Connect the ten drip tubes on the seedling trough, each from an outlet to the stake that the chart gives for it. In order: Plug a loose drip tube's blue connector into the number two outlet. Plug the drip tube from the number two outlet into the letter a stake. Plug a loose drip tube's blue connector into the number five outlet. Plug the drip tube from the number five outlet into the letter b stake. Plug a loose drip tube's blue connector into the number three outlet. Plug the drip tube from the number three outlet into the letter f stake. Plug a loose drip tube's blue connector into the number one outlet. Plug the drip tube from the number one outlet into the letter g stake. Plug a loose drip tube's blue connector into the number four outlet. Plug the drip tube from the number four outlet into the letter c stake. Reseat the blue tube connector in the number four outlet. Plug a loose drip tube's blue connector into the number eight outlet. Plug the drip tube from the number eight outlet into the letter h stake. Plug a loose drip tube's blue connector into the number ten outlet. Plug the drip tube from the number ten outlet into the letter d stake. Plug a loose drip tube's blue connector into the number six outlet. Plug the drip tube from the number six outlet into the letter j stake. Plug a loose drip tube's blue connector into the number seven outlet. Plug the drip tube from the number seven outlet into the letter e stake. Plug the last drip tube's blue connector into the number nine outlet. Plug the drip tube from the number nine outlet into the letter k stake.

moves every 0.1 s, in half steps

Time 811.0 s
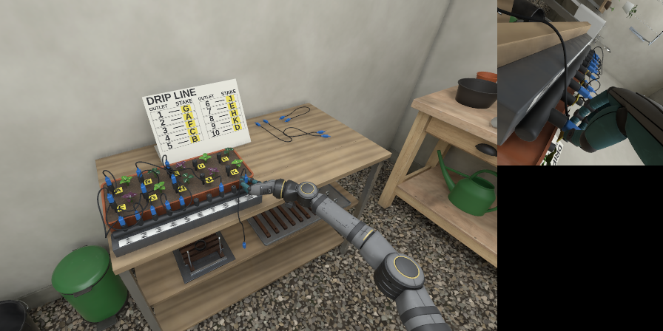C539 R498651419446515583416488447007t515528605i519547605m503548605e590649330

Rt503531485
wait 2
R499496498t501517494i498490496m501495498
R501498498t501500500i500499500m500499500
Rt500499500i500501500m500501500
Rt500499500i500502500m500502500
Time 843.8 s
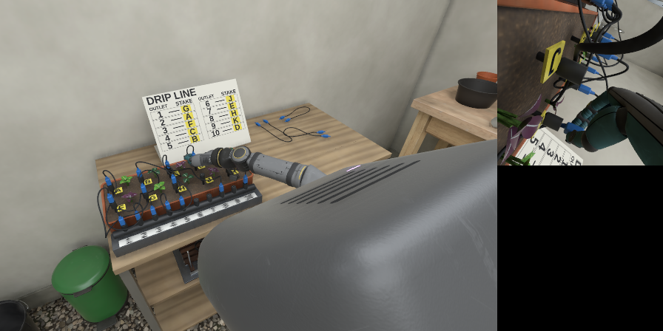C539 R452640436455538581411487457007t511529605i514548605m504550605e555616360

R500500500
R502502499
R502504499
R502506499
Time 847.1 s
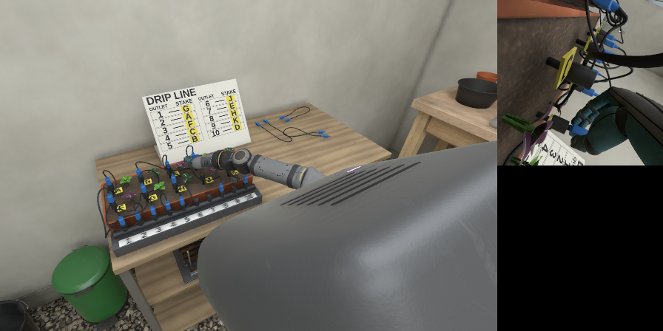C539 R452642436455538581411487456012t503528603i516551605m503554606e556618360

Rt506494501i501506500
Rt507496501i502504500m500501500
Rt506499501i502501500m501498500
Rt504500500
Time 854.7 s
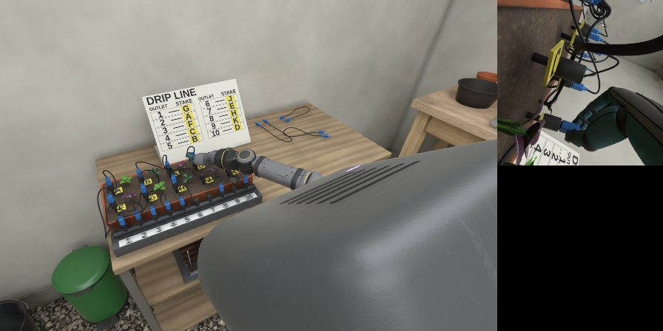C539 R452639437449536578414473457006t513529605i514549605m503548605e559625363

R499500498t501514495i503489496m501497498
Rt500498499i502502499m500506500
Rt500493500i501507500m500508500
Rt500492500i501508500m500508500
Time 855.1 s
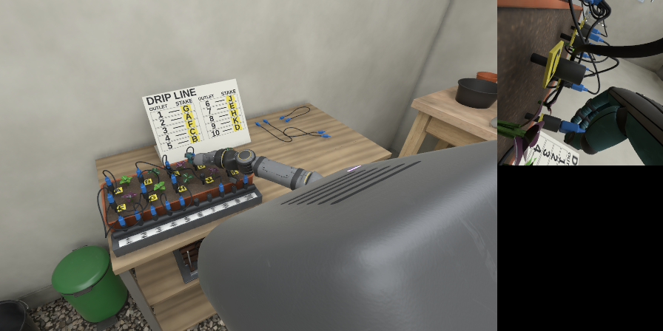C539 R452639436449536578414473456015t513526604i518553605m503554605e559625363

Rt500493500m500506500
Rt500498500i500502500m500502500
hold
Rm500499500
Ri500499500
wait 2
R506492492
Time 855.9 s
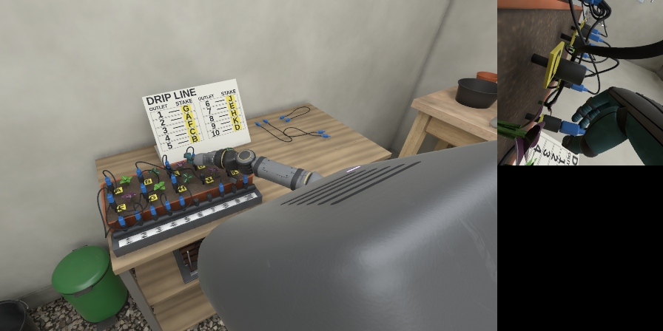C539 R452640436449536578414472456021t513522605i518556605m503556605e559625363

R514484483
R523468470503500495500
R530456460505500490500
R533442451511502480500
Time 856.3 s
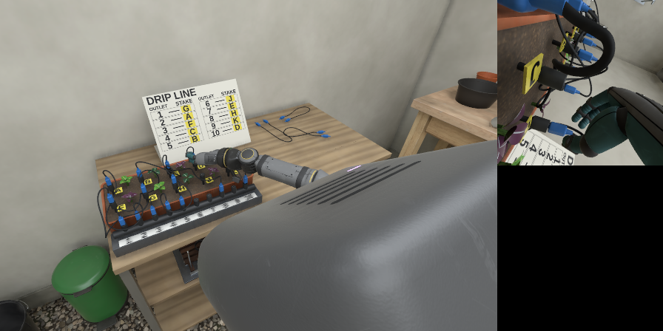C539 R455635432450536579414475456021t513522605i518556605m503556605e562621360

R536434444514502471500
R537428441517504466500
R536426439515502464500
R539432432509502472500e491402392
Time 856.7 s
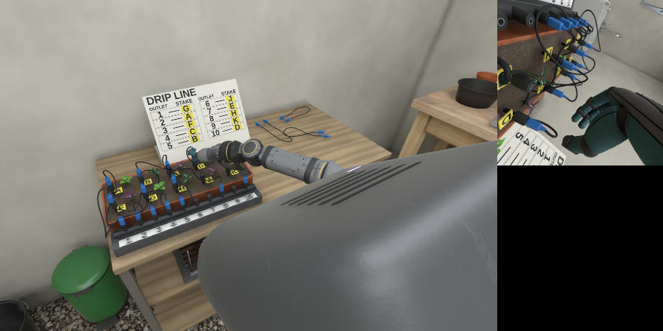C539 R461624423457537582410494456021t513522605i518556605m503556605e563605348

R539440426500500479500
R541450419494500487500
R539456420491500490500
R538462422490500493500
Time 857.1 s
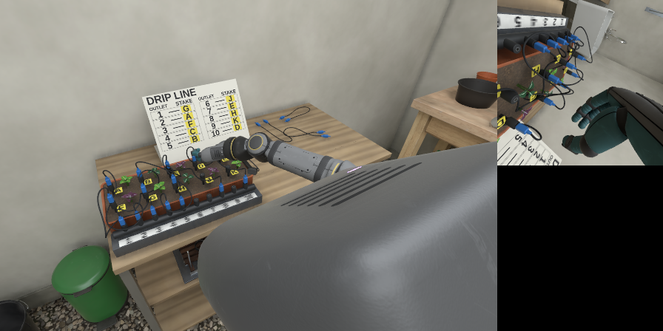C539 R467616412460542582410500457021t513522605i518556605m503556605e564594332

R534466430490500495500
R531470441491500496500
R524476455493500498500
R517484472
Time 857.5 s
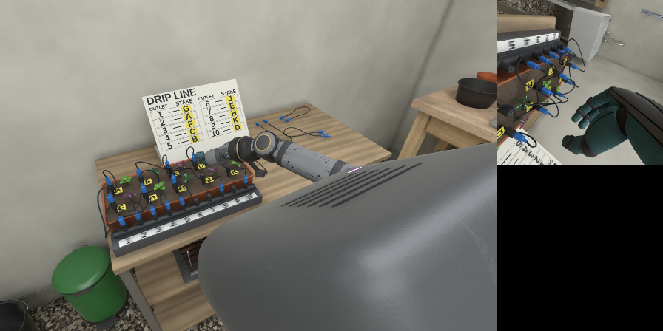C539 R471613403461546580410500457021t513522605i518556605m503556605e566591322

R510490485498500499500
R505496494
hold
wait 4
R500490500e500490500
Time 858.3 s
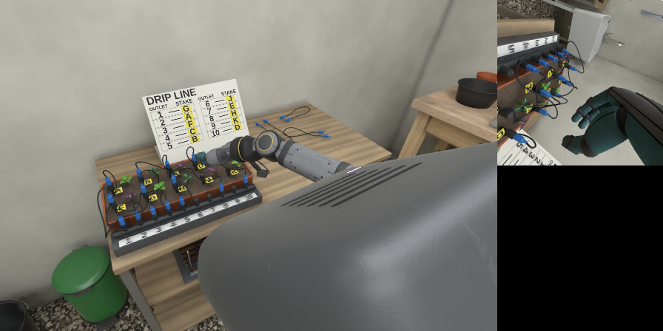C539 R472612401462547580410500457021t513522605i518556605m503556605e567591320

R500472500e500472500
R500452500e499454498
R501438502e498442499
R501430502e498438499
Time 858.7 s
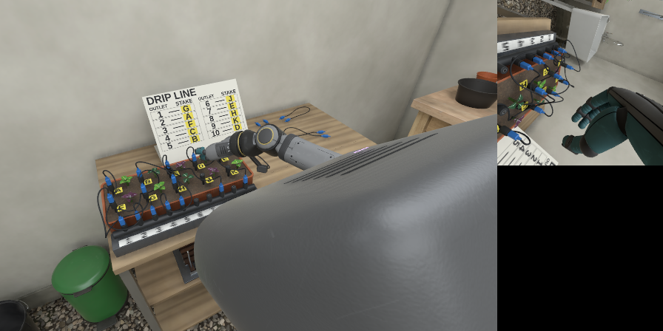C539 R472606401462547580410500457021t513522605i518556605m503556605e567586320

R501434502e498438501
R501446502e502440501
R501466502
hold
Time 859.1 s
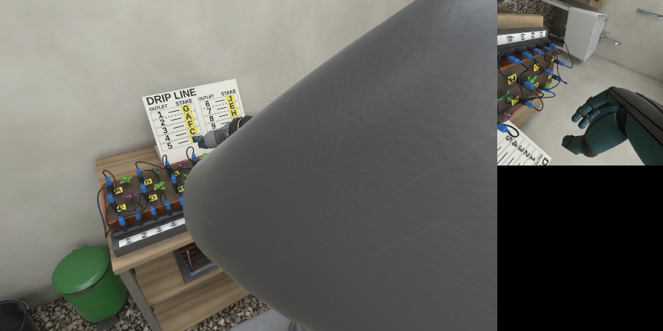C539 R472597401462547580410500457021t513522605i518556605m503556605e567577320

hold
hold
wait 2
R501504502498498499500
R502510506493496498500
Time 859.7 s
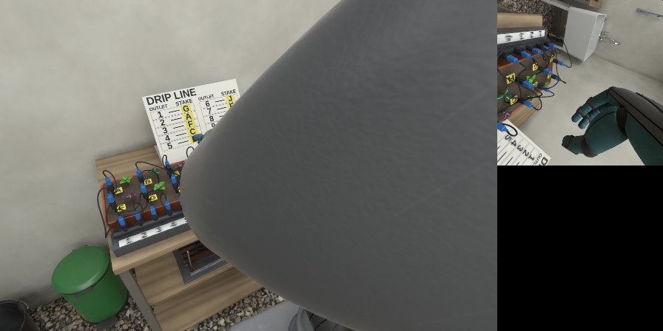C539 R472597401462547579410500457021t513522605i518556605m503556605e567576320

R502520508486490494500
R505530511479486492500
R508542512473482487500
R510552512468478484500
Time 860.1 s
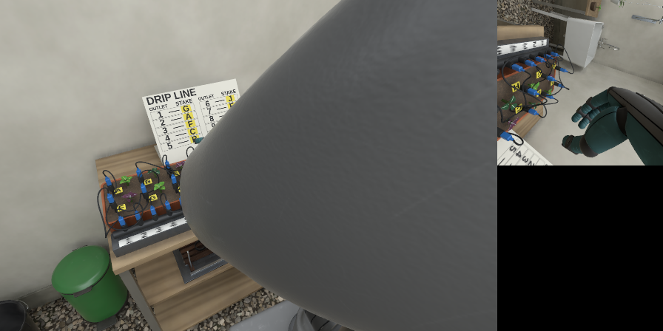C539 R473601402459555573413499451021t513522605i518556605m503556605e566576324

R514562511465472479500e470510555
R517568508462468476500e463510559
R521572502461466472500e453512560
R526570497459464468500e446512557
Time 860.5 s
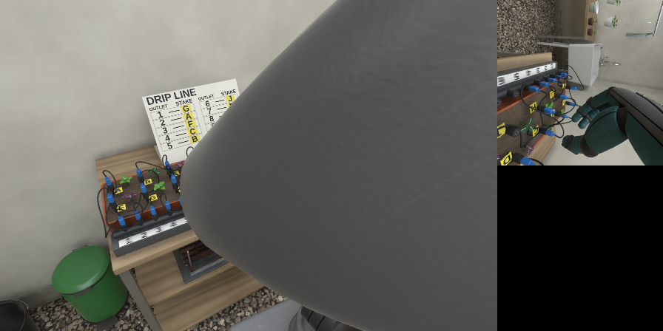C539 R475611403456572554421498439021t513522605i518556605m503556605e561578332

R532566489460462464500e437514554
R537556483462462461500e431512547
R539544478463462461500e426512540
R540528474467462460500e427512534
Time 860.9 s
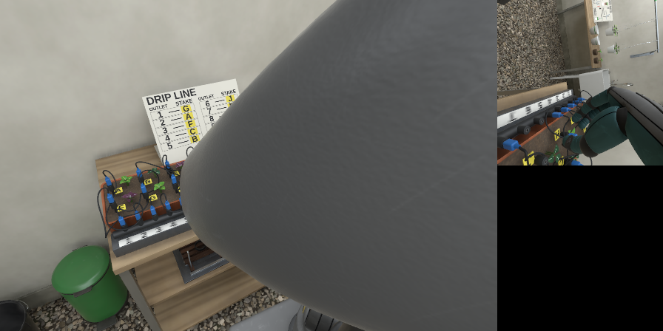C539 R480621400463588530434497425021t513522605i518556605m503556605e552580340

R540512472472464460500e428510525
R539500470476466461500e430510518
R535488471481470462500e437508512
R531480472484474467500e443506506
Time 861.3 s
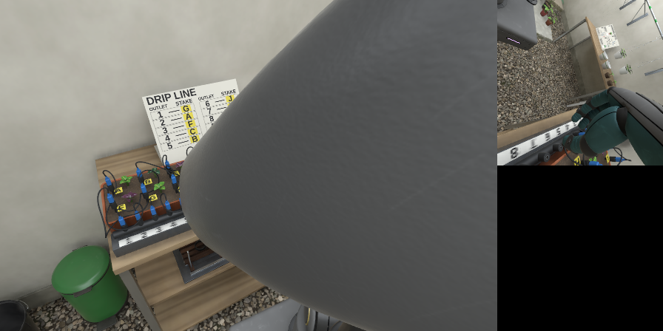C539 R486623395477597511448498414021t513522605i518556605m503556605e541581343

R526478474487478470500
R519478478491482478500e463504501
R514482483495488483500
hold
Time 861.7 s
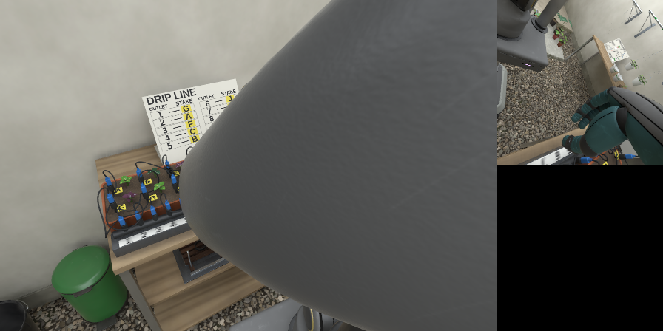C539 R490620391490599504457499410021t513522605i518556605m503556605e535582343

hold
hold
hold
hold
B501496500
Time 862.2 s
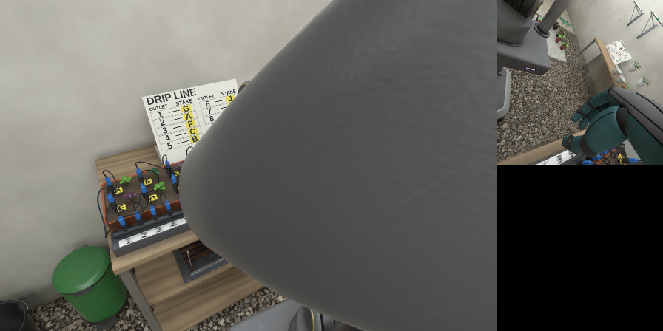C539 R491619390492600504458500409021t513522605i518556605m503556605e534582343

B504490500
B507483500
B509476500
B511469500
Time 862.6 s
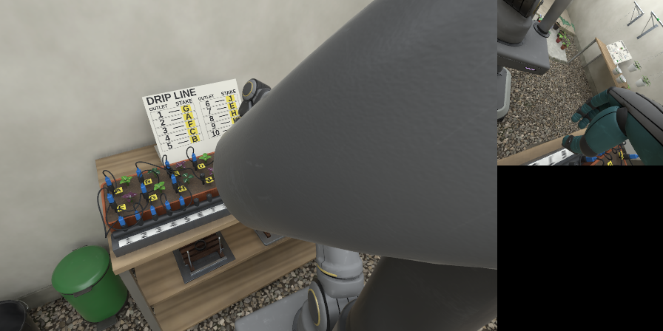C539 R495619394492600504458500409021t513522605i518556605m503556605e539582348

B514463500
B517457500
B519451500
B520446500
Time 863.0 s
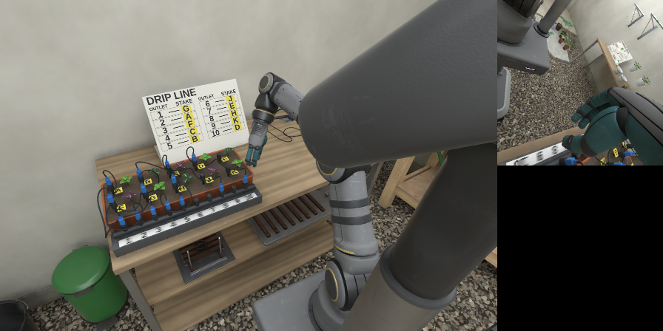C539 R507619407492600504458500409021t513522605i518556605m503556605e551582360

B522441500
B524437501
B525433501
B526430500
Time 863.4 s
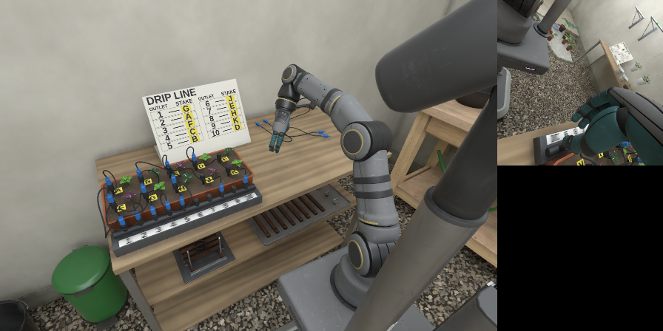C539 R524619422492600504459500409021t513522605i518556605m503556605e570582378

B527428500
B528427500
B528426500
B528425500
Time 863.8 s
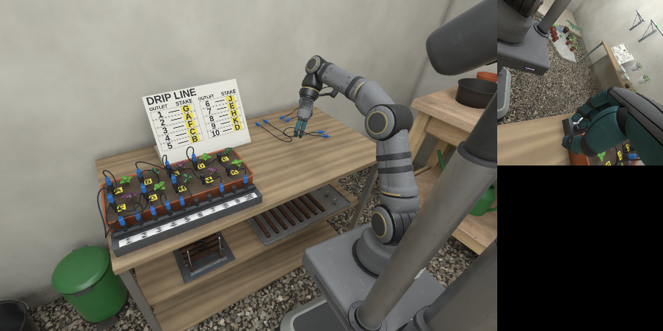C539 R545619444492600504459500409021t513522605i518556605m503556605e592582400

B528426500
B528427500
B527429500
B526432501
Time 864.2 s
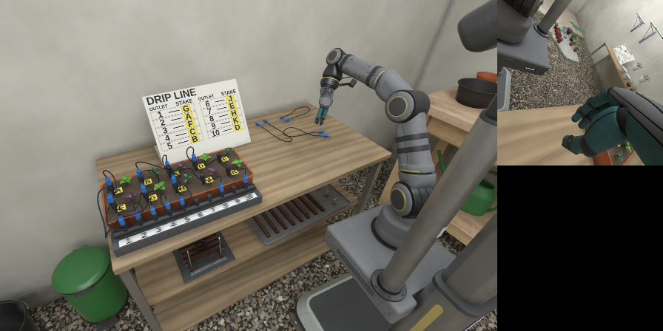C539 R570619469492600504459500409021t513522605i518556605m503556605e614582422

B524435501
B523439500
B521443500
B520448500
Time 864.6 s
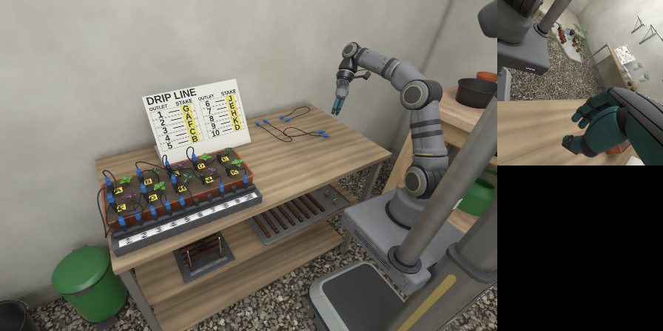C539 R589619487492600504459500409021t513522605i518556605m503556605e633582440

B518454500
B515460500
B513466500
B510472500
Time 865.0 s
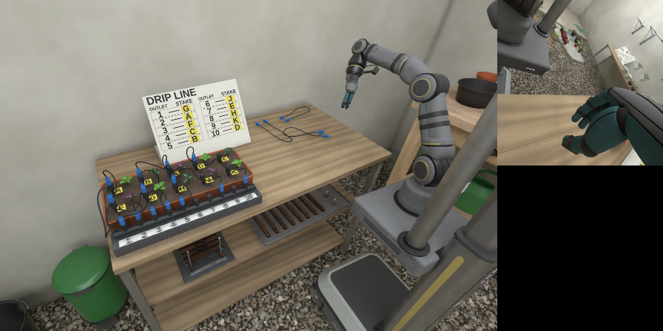C539 R602619500492600504459500409021t513522605i518556605m503556605e646582453

B508479500
B505486500
hold
hold
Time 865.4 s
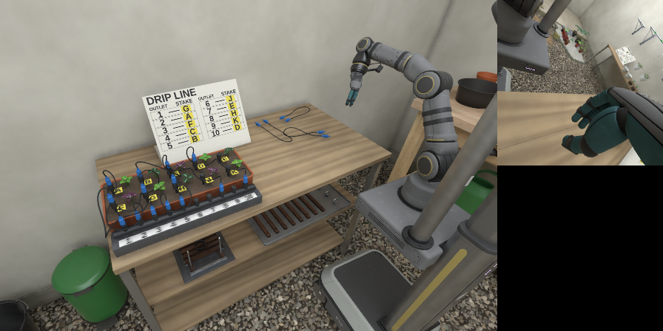C539 R607619505492600504459500409021t513522605i518556605m503556605e651582457

hold
hold
hold
R498512507502496499500
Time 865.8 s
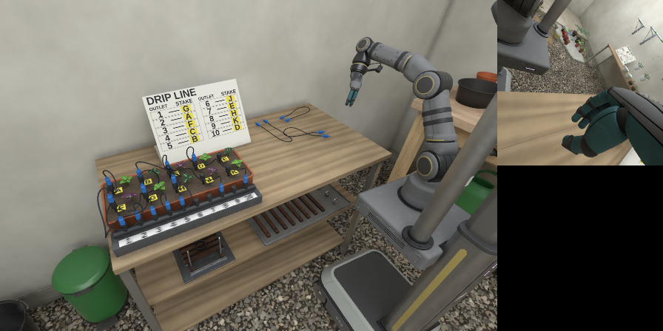C539 R607619504492600504459500409021t513522605i518556605m503556605e651582457

R494528514502492499500t500499500i500501500m500501500
R486554525503486497500
R480574533505480496500i500502500m500502500
R477594542507474496500t500499500
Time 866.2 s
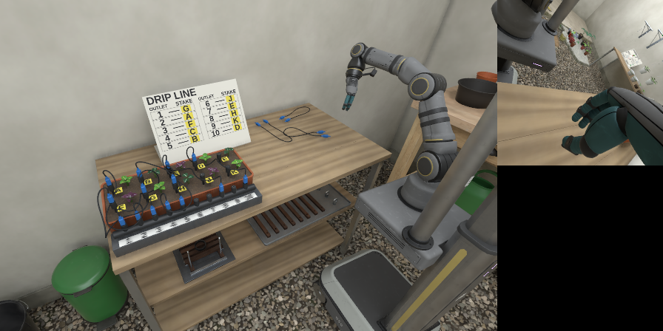C539 R605627508493600505465502406024t513521605i518557605m503558605e649585461

R477606548509472495500t500498500i500502500
R476614555509472495500
R475618557507474496500t500499500
R475620555506480498500
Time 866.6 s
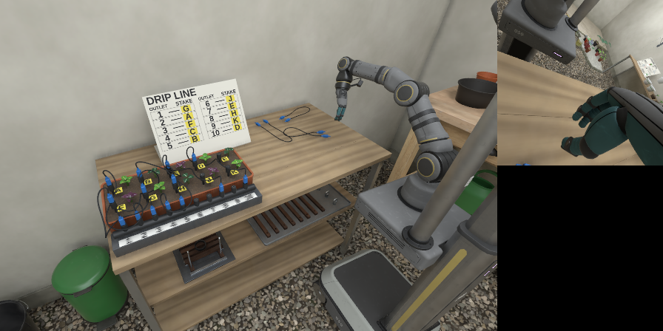C539 R601643516494600508479506402026t513520605i518559605m503558605e644594469

R476622553504486499500
R479616550504494499500
R481608543
R485588536
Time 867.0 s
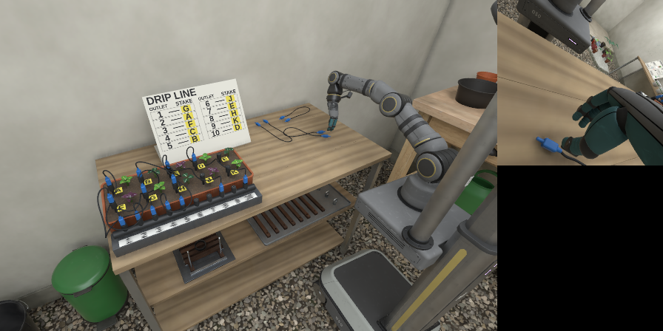C539 R598661523494599509483508402026t513520605i518559605m503558605e638609476

R489570526
R495544518
hold
hold
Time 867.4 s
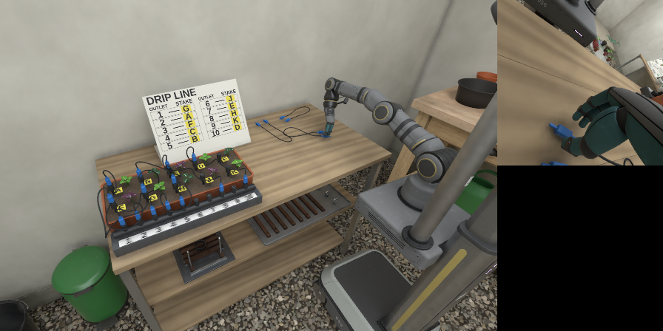C539 R597668526495599509483508402026t513520605i518559605m503558605e635618478

hold
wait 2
R500502500
R501506498
R501510496
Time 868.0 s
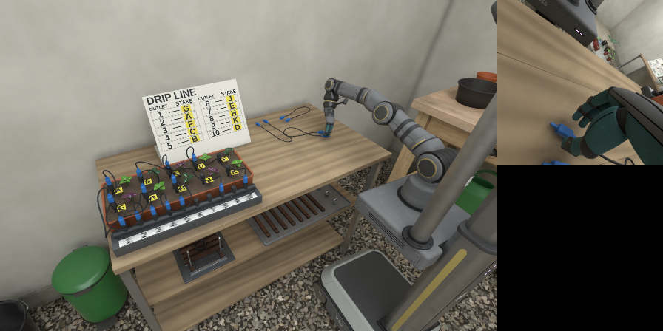C539 R596669526495599509483508402026t513520605i518559605m503558605e635618478

R501512496
R501512496
R499514498
R500514500
